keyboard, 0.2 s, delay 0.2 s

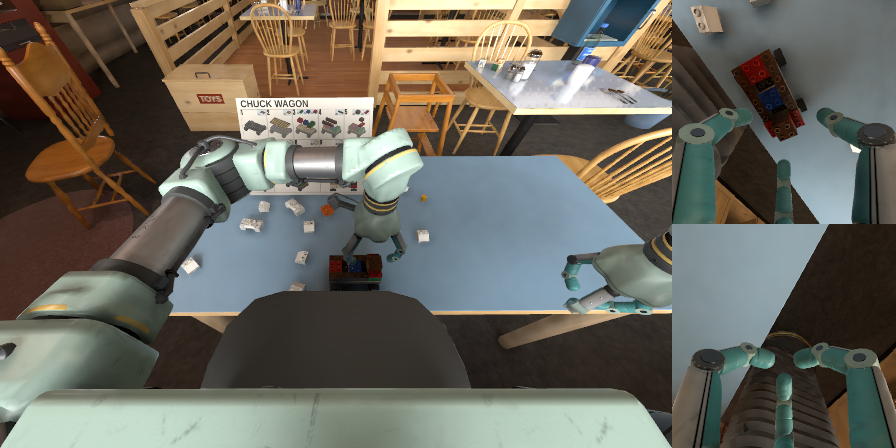R 455 422 152, 0 100 0, 0 0 -100, 24, tips 0 -20 132, 18 10 132, -17 10 133. L 76 435 271, 0 100 0, -7 0 100, 82, tips 0 50 147, 42 -24 147, -42 -24 147. Base. Head 0 52. Camera 1282, 0 79 62, 100 0 0

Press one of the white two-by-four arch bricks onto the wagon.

L> a14 w14 q8 z7
